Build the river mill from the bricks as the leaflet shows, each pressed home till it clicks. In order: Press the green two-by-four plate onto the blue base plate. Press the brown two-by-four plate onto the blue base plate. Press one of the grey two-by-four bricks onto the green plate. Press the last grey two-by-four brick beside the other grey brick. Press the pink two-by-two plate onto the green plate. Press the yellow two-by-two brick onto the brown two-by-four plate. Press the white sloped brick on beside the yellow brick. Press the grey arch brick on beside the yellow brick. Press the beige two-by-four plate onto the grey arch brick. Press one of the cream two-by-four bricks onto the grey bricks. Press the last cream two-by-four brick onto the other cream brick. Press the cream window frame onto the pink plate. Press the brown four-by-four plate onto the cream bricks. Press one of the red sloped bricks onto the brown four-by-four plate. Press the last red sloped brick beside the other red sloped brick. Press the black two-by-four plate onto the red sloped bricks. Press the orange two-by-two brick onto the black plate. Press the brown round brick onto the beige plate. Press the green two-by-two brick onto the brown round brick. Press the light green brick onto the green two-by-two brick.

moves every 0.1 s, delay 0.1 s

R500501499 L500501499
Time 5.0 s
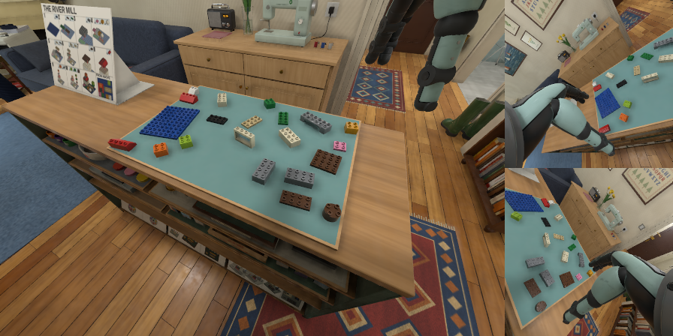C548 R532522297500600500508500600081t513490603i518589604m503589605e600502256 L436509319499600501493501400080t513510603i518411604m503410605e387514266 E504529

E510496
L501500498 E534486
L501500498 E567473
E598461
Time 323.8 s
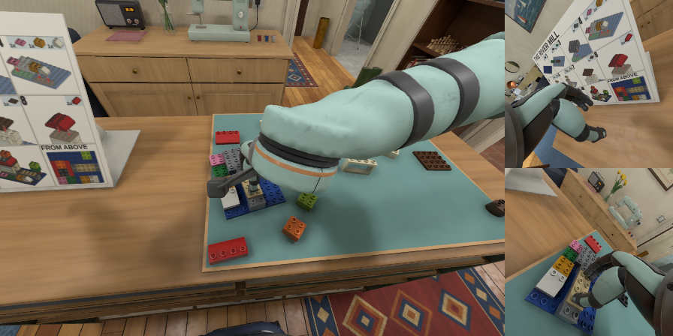C550 R501577305496600498480501598036t513515604i517564605m503563604e581519296 L410553286499600500574501433044t512489604i518433605m503433605e373519220 E491532

Rm500505503
hold
Ri501500501
Rt500499501m500506504
R501504499499500498500
R501500499500500497500
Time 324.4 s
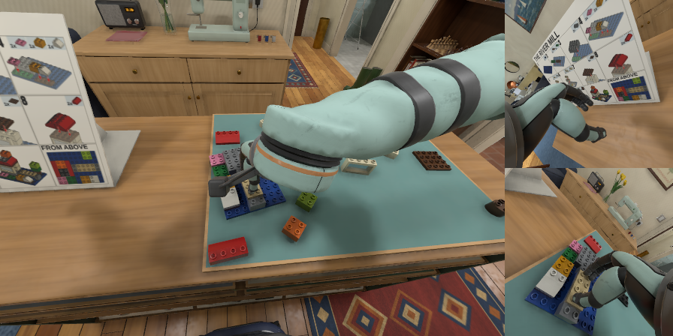C550 R501577305495600498480501598036t513515604i518564605m504563605e581519296 L410553286499600500574501433044t512489604i518433605m503433605e373519220 E491532

R500495499500500497500t500501500m500507503
R501492499500500497500m500507502
R501493499t500501499m500501499
Ri499500499m500496497
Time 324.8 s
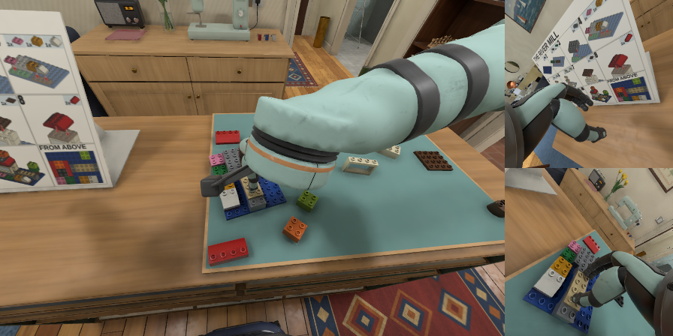C550 R501575304500600499480501598040t513514605i518564606m504569608e579516294 L410553286499600500574501433044t512489604i518433605m503433605e373519219 E491532

hold
Rm500497499
hold
Rm500499500
R501499500501500500500
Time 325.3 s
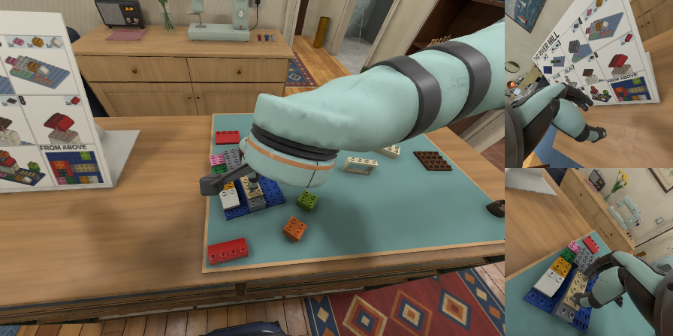C550 R501575304500600499480501598037t513515604i517564605m504564606e579516294 L410553286499600500574501433044t512489604i518433605m503433605e373519219 E491532

R501500500
hold
hold
hold
R503494500t500495500i500506500m500506500
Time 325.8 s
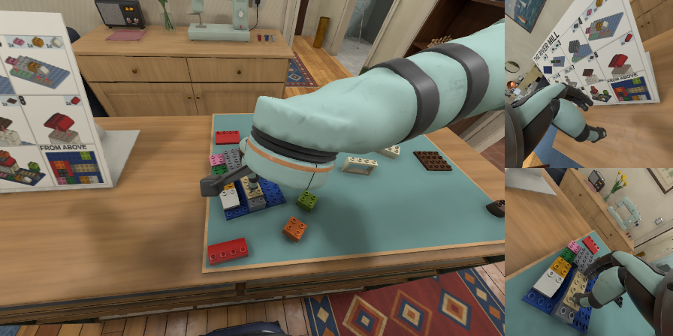C550 R501575304500600500480500598037t513515604i517564605m504564605e579516295 L410553286499600500574501433044t512489604i518433605m503433605e373519219 E491532

R507490501500502500500
R514490504500504500500t500495500m500505500
R521491506500505500500
R529494509500507500500
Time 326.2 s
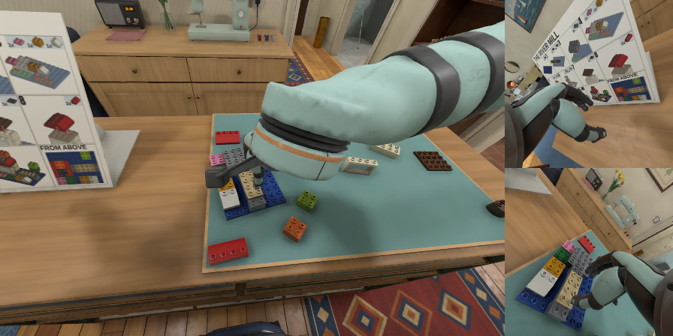C550 R504572306500600500483500598046t513511604i517569605m504569605e582514293 L410553286499600500574501433044t512489604i518433605m503433605e373519219 E491532

R536497512500509500500
R540499515500510500500
R541499518500510500500
R542499517500510500500
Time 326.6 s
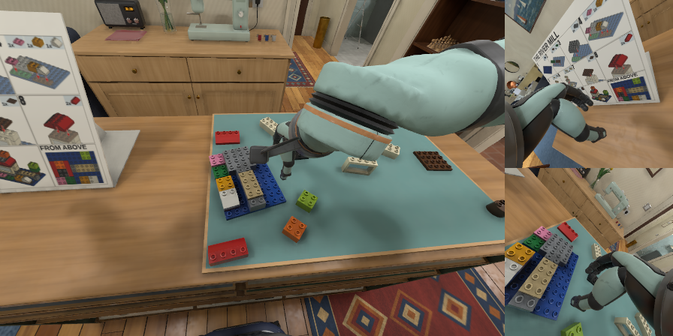C550 R519571311499600500495500600048t513509604i517570605m504570605e595516287 L410553286499600500574501433044t512489604i518433605m503433605e373519219 E491532

R542499515500510499500
R541499515500510499500
R541499515500510499500
R541499515500510499500e519504481
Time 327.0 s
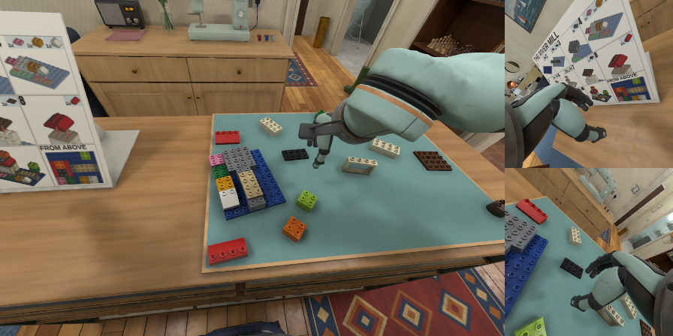C550 R537571319499600499510501599048t513509604i517570605m504570605e608519278 L410553286499600500574501433044t512489604i518433605m503433605e373519219 E491532

R541499515501511500500
R541499515501511500500
R541499515500510499500
R540498515500510499500
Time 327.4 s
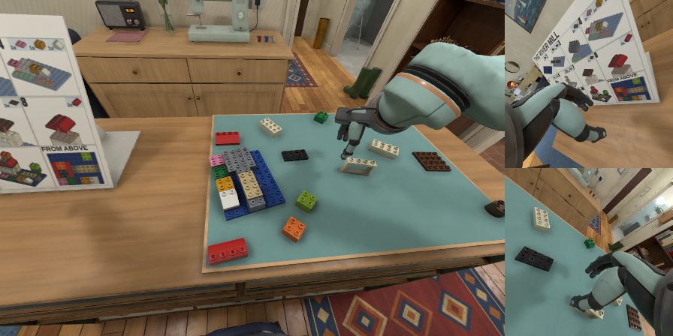C550 R553571325499600500524501597048t513509604i517570605m504570605e616522269 L410553286499600500574501433044t512489604i518433605m503433605e373519219 E491532

R539498514500510499500
R540498514501510500500
R540498514501510500500
R540499514500510499500
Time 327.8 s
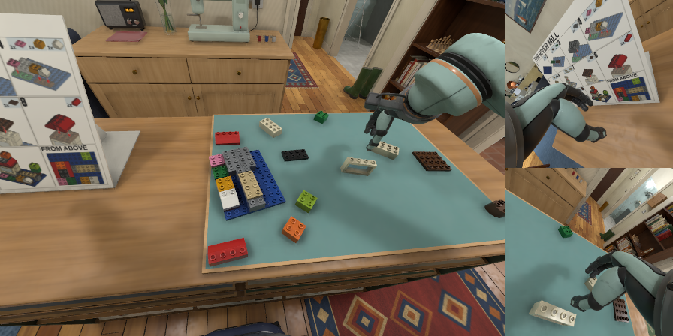C550 R573571333499600499540501592048t513509604i517570605m504570605e621524262 L410553286499600500574501433044t512489604i518433605m503433605e373519219 E491532

R538502513500510499500
R529511510501508499500
R520520507501505499500
R511522503
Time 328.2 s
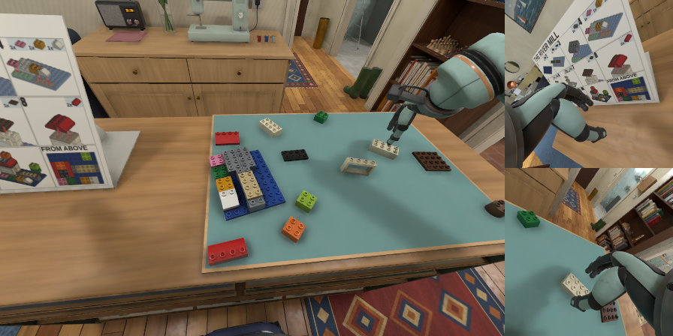C550 R588574339499600499553501585048t513509604i517570605m504570605e623526259 L410553286499600500574501433044t512489604i518433605m503433605e373519219 E491532

R505519501501501500500
R501515499
R500510499
R499505499500500500500
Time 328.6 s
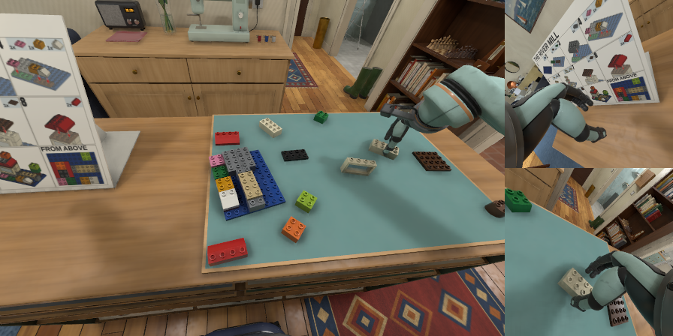C550 R592583340500600500555500584048t513509604i517570605m504570605e624528260 L410553286499600500574501433044t512489604i518433605m503433605e373519219 E491532

hold
hold
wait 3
R499498498
hold
